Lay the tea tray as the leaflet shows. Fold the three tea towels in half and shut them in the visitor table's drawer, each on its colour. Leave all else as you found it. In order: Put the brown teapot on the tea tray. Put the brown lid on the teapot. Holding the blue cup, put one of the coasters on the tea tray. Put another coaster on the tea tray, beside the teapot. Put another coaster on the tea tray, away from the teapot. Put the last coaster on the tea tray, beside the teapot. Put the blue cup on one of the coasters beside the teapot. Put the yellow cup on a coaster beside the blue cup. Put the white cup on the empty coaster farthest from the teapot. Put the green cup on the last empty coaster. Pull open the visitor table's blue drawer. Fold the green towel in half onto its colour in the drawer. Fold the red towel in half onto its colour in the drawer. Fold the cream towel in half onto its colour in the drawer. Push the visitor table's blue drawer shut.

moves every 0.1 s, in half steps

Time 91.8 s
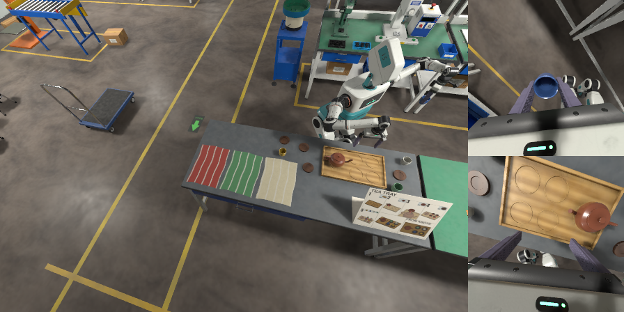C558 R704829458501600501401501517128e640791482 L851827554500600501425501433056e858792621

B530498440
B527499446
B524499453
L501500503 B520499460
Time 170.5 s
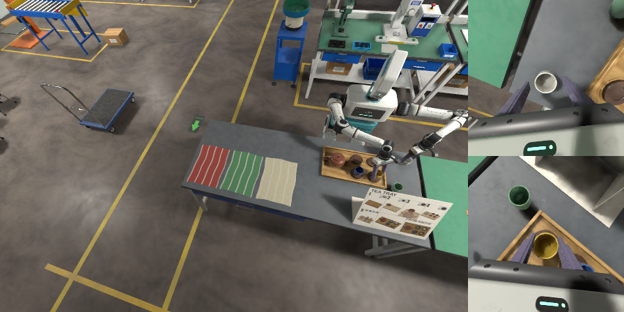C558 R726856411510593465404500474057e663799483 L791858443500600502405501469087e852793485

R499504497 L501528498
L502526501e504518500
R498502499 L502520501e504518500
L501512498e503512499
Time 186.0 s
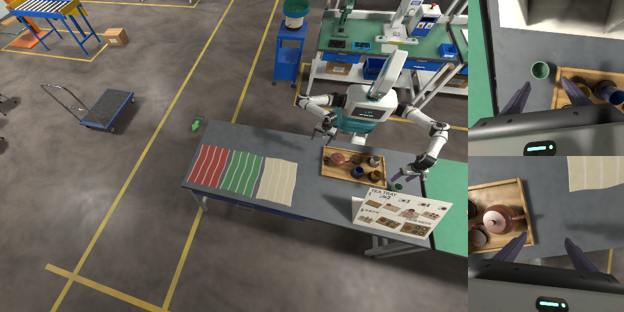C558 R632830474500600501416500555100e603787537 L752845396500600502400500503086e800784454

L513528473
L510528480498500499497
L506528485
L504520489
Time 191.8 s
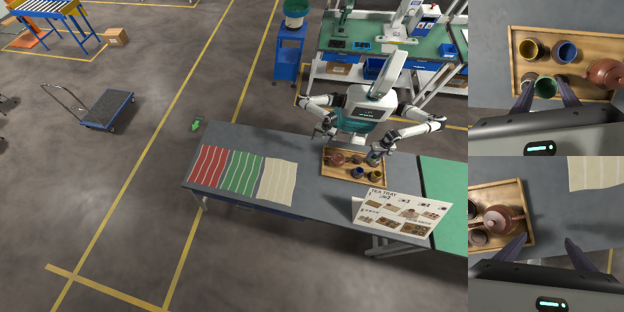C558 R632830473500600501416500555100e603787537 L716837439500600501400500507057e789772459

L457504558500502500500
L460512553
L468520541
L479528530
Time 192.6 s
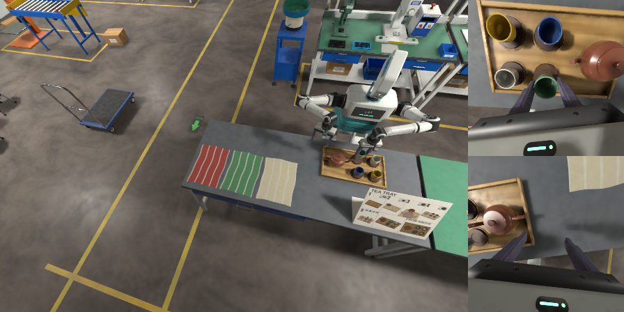C558 R632830474500600501416500555100e603787537 L707848451500600501400500508057e781773459

L499530502
L498526499
L498520499
L499512502500502500500
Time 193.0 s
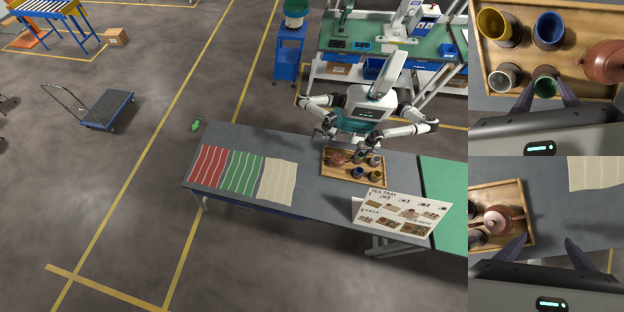C558 R632830474500600501416500555100e603787537 L706853452500600501400500508057e780775458

L499506502
hold
hold
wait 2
L499502497
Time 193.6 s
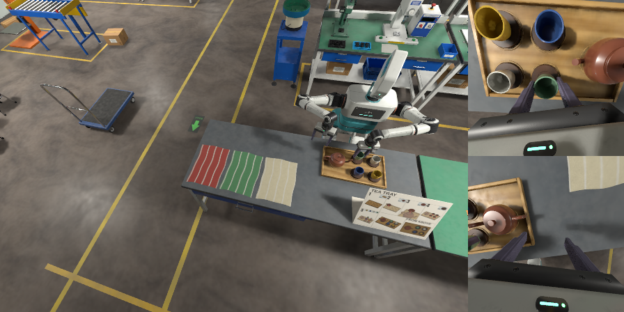C558 R632830474500600501416500555100e603787537 L706854452500600501400500508057e780776457

L499504497
L499506497
L499504497
L500504496
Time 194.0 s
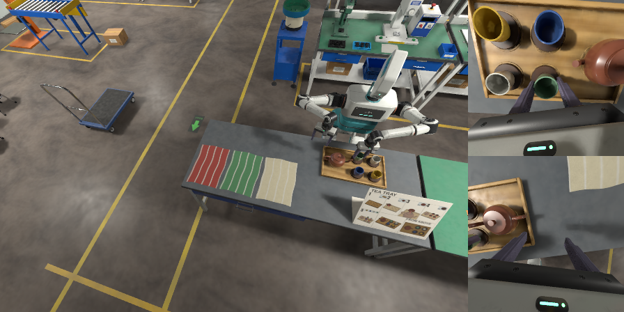C558 R632830474500600501416500555100e603787537 L706855451500600501400500508057e780776457

L501504496
L501506496
hold
L500502500
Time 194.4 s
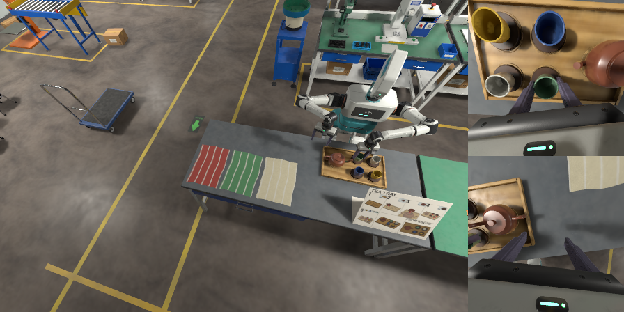C558 R632830474500600501416500555100e603787537 L706856450500600501400500508057e780777457

hold
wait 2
L501502503
L501504503
L502504501
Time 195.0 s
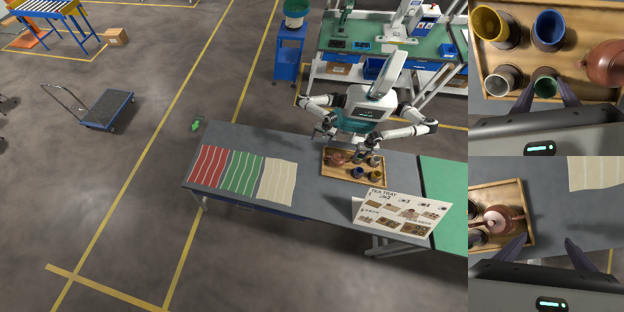C558 R632830474500600501416500555100e603787537 L706857451500600501400500508057e780777457

L501504498
L501504498
L500504500
L500506500
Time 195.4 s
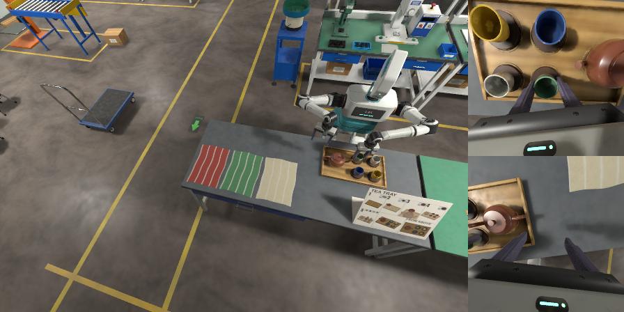C558 R632830474500600501416500555100e603787537 L706857451500600501400500508057e780777457

L500500500
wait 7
L500502500
L500504500
hold
L500506500
L500508500
L500500500
hold
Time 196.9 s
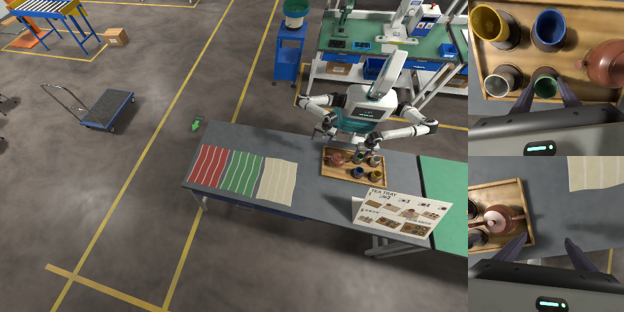C558 R632830474500600501416500555100e603787537 L706857451500600501400500508057e780777457

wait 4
L500500500500500500521
hold
hold
hold
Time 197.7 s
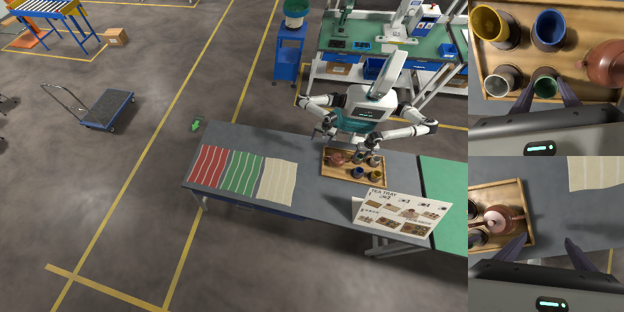C558 R632830474500600501416500555100e603787537 L706857451500600501400500508069e780777457

hold
hold
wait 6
L500494500
L500488500
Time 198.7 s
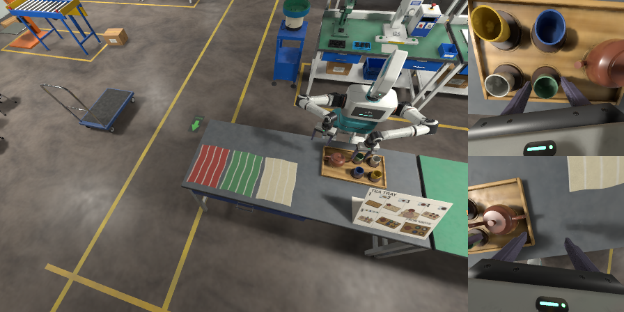C558 R632830474500600501416500555100e603787537 L706856451500600501400500508078e780777457

L501476498
L501464498
L500458500
L502458501
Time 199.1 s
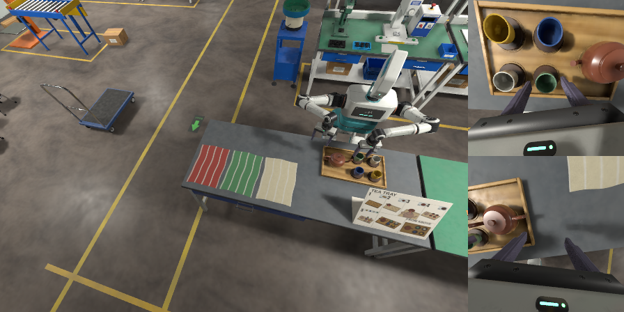C558 R632830474500600501416500555100e603787537 L706848450500600501400500508078e781775458

L512458498500498500500
L525460493500496500497
L544466487500494500507
L562476484500492500504e558486506
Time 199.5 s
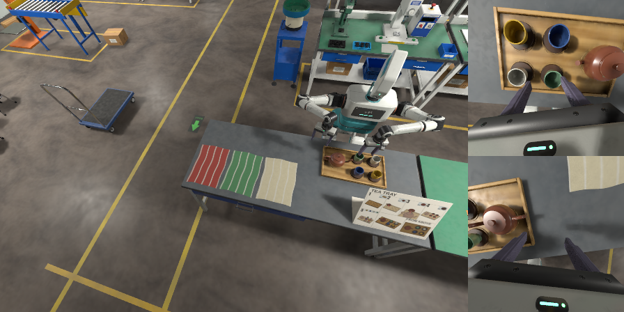C558 R632830474500600501416500555100e603787537 L714840448500600501400500505078e787772459

L577480479500488500500e570490509
L584482478501488498504e576496509
L583482475501488498500e574502510
L582484472501488498490e570504513
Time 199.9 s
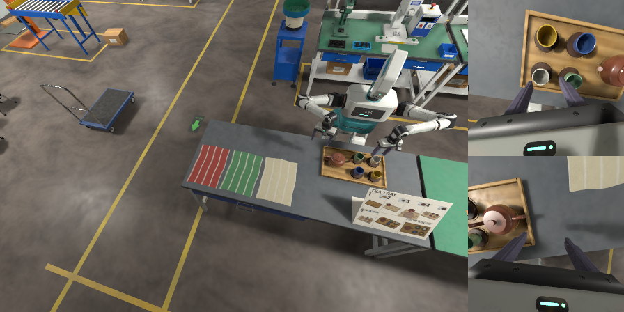C558 R632830474500600501416500555100e603787537 L732836443499600501400499495065e803771461

L584486473501486498497e569506517
L587486477501486498500e570508519
L585484480501488498500e566510522
L583482481500488500494e561512524
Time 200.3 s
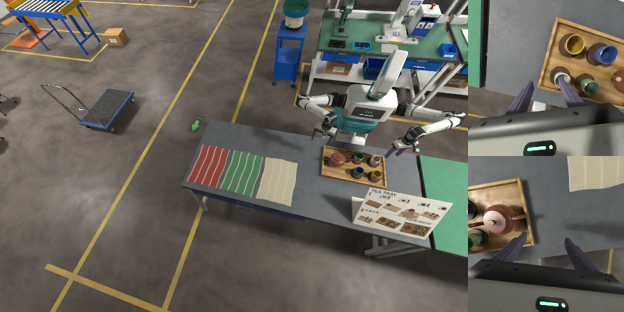C558 R632830474500600501416500555100e602787537 L751833438499600501401499486066e819773466

L577484479500488500500e552514521
L570488476501490498500e540510518
L551492480501492498500
L532494489
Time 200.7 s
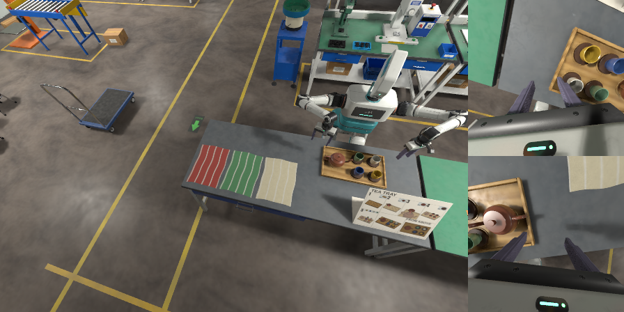C558 R632830474500600501416500555100e603787537 L764830434499600502402499479060e829775470

L517498496
hold
hold
hold
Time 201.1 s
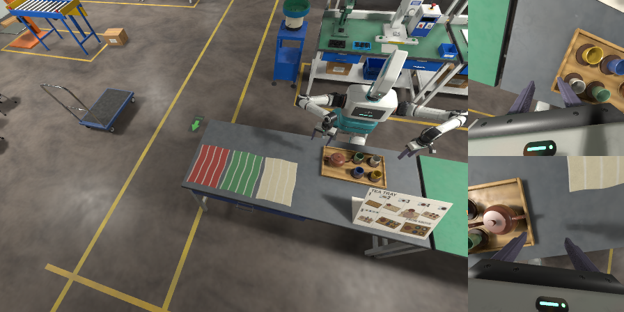C558 R632830474500600501416500555100e603787537 L766830434499600501402500479060e830776470

B500500499
B498500494
B496500487
B494500480
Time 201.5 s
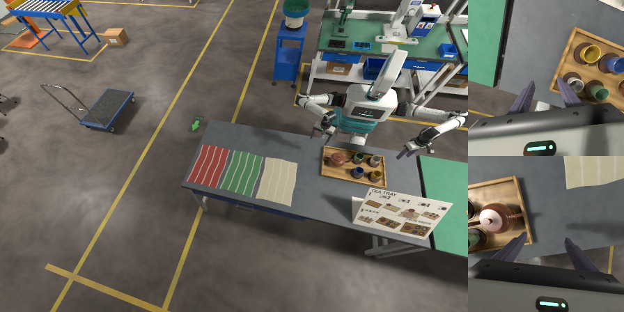C558 R630830477500600501418500557100e602787540 L763830434499600502402500481060e829776469

B493500474
R499500502 L498500499 B491500467
B489501461
B487501456
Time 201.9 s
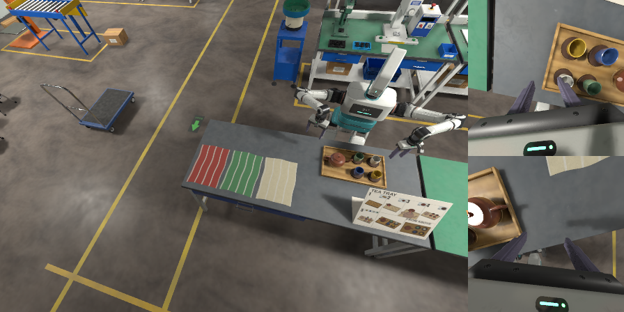C558 R623830494500600501425500566100e603788557 L751830436500600502400500492060e821776464

B486501450
B485500445
B484501440
R499500502 L497500501 B482501435
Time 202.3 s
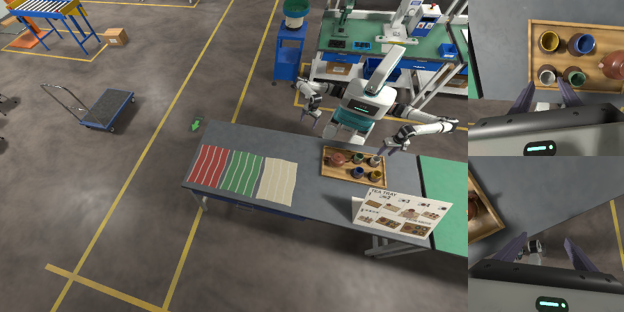C558 R617830521501600500437500578100e608788586 L732830441500600502400500510060e807776457

B481501431
B480501428
B479502425
B478502423
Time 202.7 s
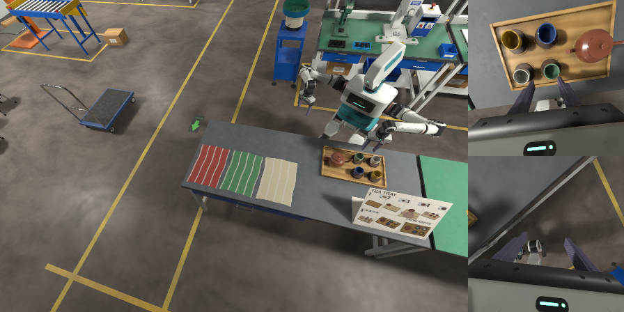C558 R616830557501600500457500590100e621788622 L710830453500600502405500532060e786776452

B478502421
R499500502 B477501419
B477501418
B477502417
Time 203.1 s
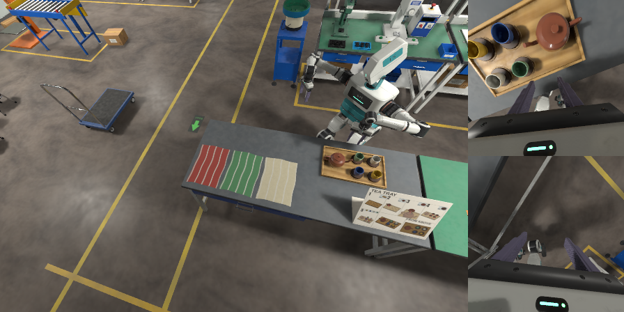C558 R624830596501600500481500598100e645788657 L689830472501600501416500555060e763776451

B477502417
B477502419
B478502420
B479502422
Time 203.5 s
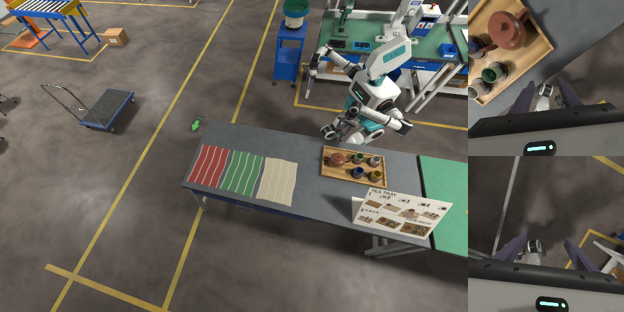C558 R642830632501600500506500600100e678788686 L674830495501600501433500574060e740776457

B479501424
B479501427
R500500500 B480501430
B482501434
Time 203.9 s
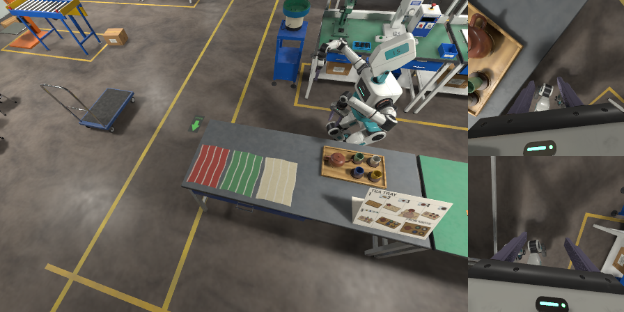C558 R665830659500600500528500596100e713788704 L666830519501600501451500587060e721776467

B483501438
B484501443
L501500498 B486501448
R499500497 B487501454
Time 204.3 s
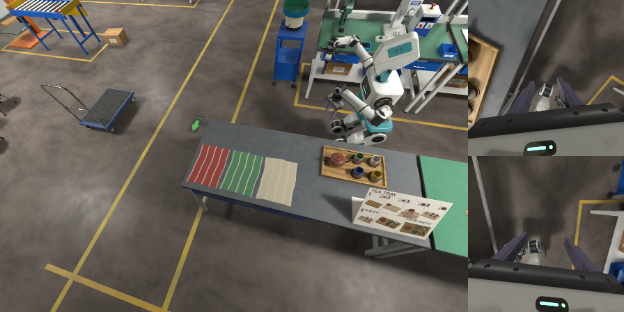C558 R686830675500600500544500590100e743788712 L663830537502600501467500594060e708776477

B489500460
B490500465
B492500471
B494500478
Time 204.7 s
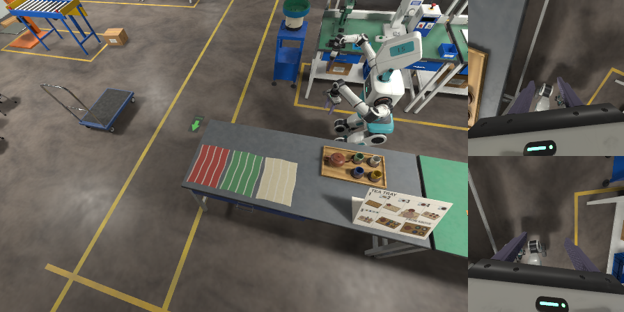C558 R700830683500600500553500585100e762788714 L663830549501600501476500597060e702776484

R498500499 L499500497 B496500485
R498500499 B498500492
L501500498
B504500500
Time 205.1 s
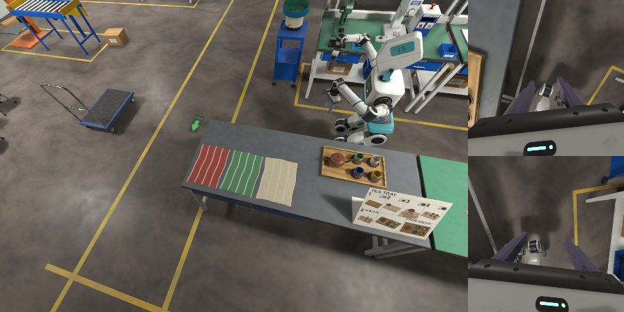C558 R703830685500600500555500584100e766788714 L663830551501600501478500598060e700776486

B511500500
B518500500
B524500500
B529500499
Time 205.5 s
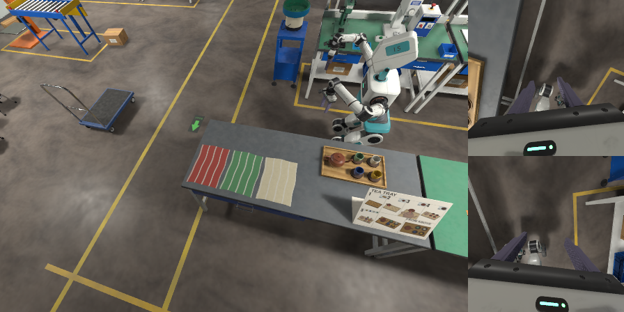C558 R694830687500600500555500584100e759788716 L655830553501600501478500598060e693776488

B535500499
B540500500
B545500500
B550500500
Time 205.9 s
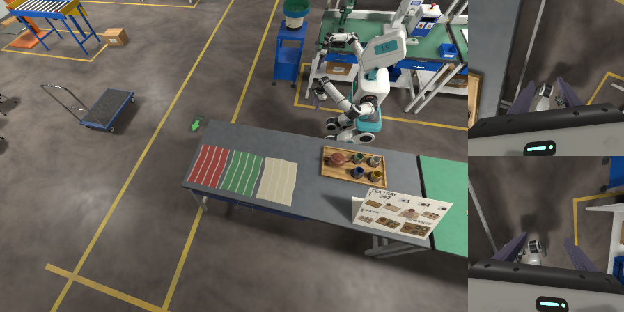C558 R677830692500600500555500584100e743788721 L637830558501600501479500598060e676776493

B555500500
B558500500
B561500499
B564500499
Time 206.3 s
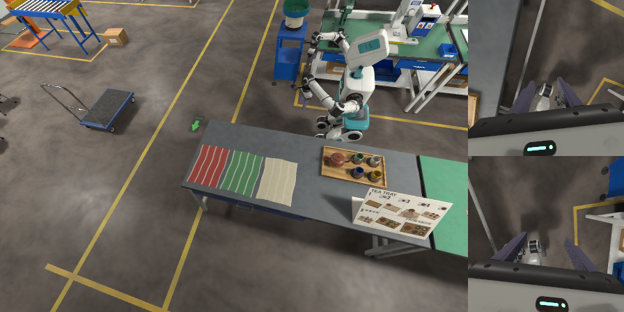C558 R651830700501600500555500584100e718788728 L611830566501600501479500598060e651776500

B567500500
B569500500
B571500500
B571500499
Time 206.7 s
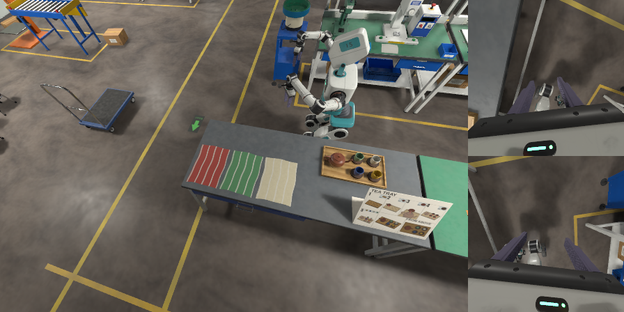C558 R621830708501600500555500584100e689788736 L581830574501600501479500598060e622776509

B571500499
B571500500
B570500500
B568500500
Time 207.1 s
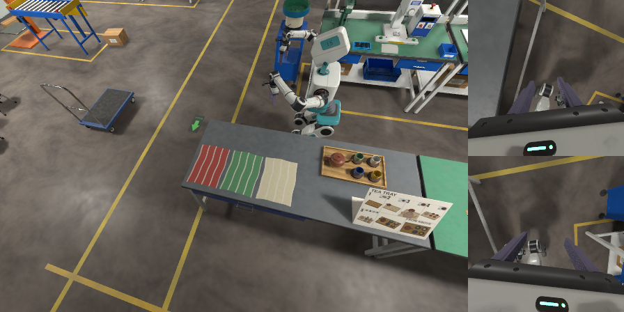C558 R591830717501600500555500583100e658788745 L551830583502600501479500598060e591776518

B566500499
B564500499
B561500500
B558500500
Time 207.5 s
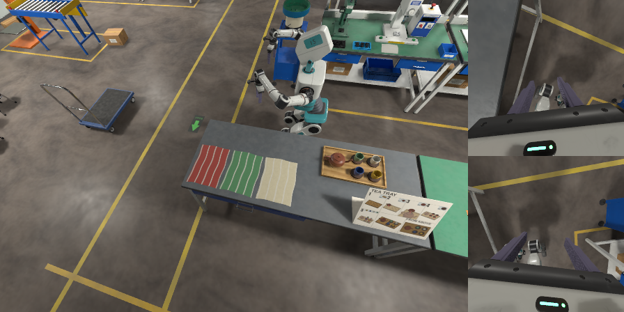C558 R564830725501600500555500583100e631788753 L524830591502600501479500598060e563776526

B554500500
B549500500
B544500500
B539500500
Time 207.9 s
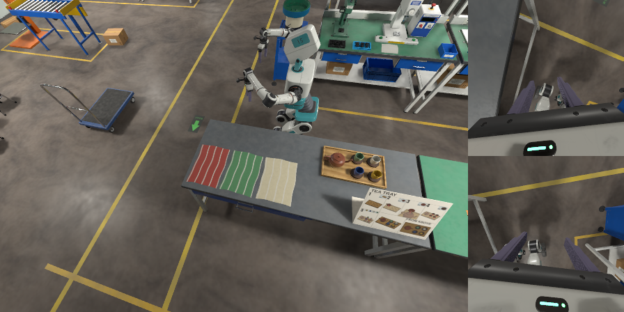C558 R544830731501600500555500583100e609788759 L503830597502600501479500598060e542776532

B534500500
B528500499
B522500499
B516500500
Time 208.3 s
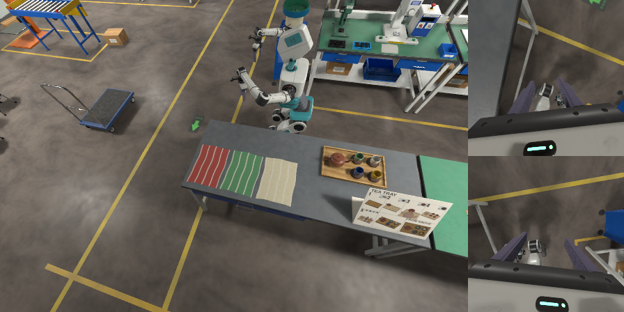C558 R533830735501600500555500583100e597788763 L492830601502600501479500598060e529776536

B510500500
hold
hold
hold
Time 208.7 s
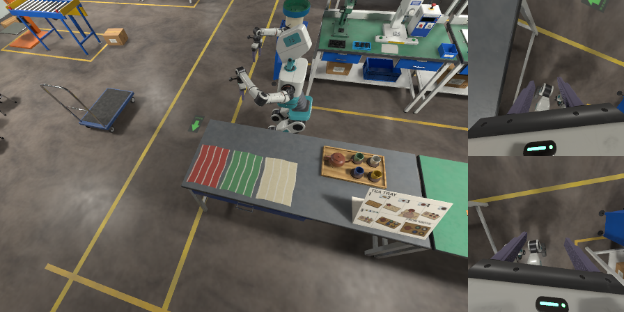C558 R531830735501600500555500583100e595788764 L491830601502600501479500598060e527776537

hold
hold
B502500500
B506500500
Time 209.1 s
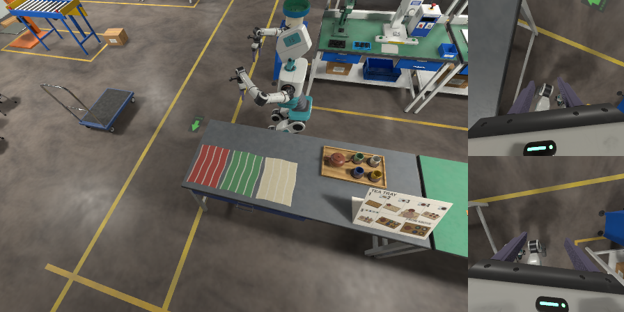C558 R531830735501600500555500583100e595788764 L490830601501600501479500598060e526776537

B512500500
B519500500
B526500500
B532500499
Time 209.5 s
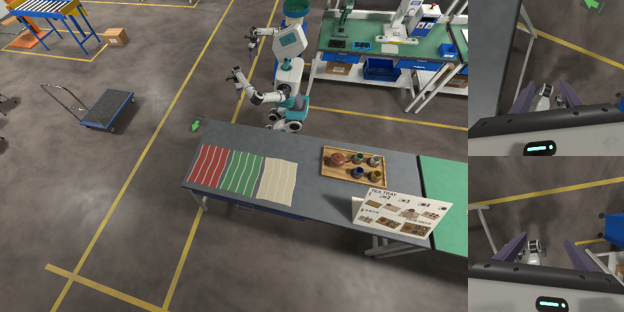C558 R522830738500600500555500583100e587788766 L481830604501600501479500598060e519776539

B538500499
B543500500
B548500500
B552500499
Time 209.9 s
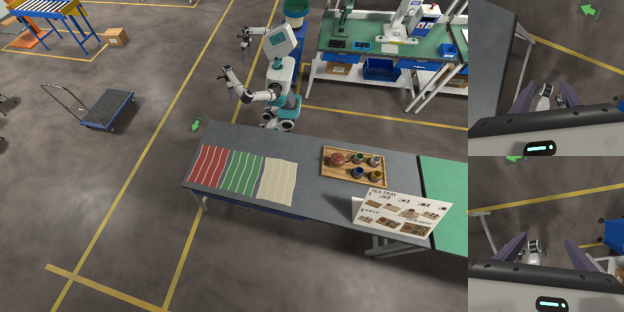C558 R503830744500600500556500583100e569788771 L462830610501600501479500598060e501776544

B557500499
B560500499
B563500499
B566500499
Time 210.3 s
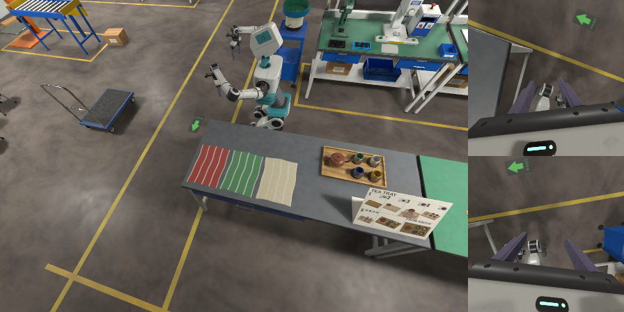C558 R477830752501600500556500583100e544788779 L435830618501600501480500598060e475776552

B569500500
B570500500
B571500499
B571500499
